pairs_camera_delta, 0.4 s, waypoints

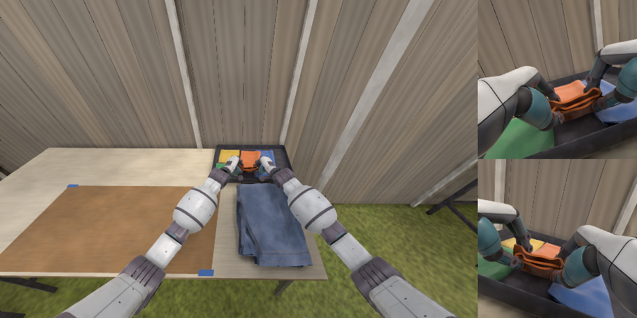R 107 64 974, -39 36 85, 0 -92 39, 4, tips 21 48 154, 30 71 156, 6 73 154. L 12 62 977, 39 36 85, 0 92 -39, 5, tips 21 -48 153, 30 -73 155, 5 -73 154. Base. Head 0 42. Camera 1549, 0 -74 -67

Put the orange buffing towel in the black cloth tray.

R: position x=+0 y=+1 z=-5 grip=+14 thumb thumb_x=+0 thumb_y=-11 thumb_z=-1 index index_x=+0 index_y=+8 index_z=-1 middle middle_x=+0 middle_y=+8 middle_z=+0 | L: position x=+0 y=+0 z=-5 grip=+13 thumb thumb_x=+0 thumb_y=+11 thumb_z=+0 index index_x=+0 index_y=-6 index_z=-1 middle middle_x=+0 middle_y=-7 middle_z=+0 | base forward=+0 left=+0 turn_left=+0.0 | head pan=+0.0 tilt=-0.1
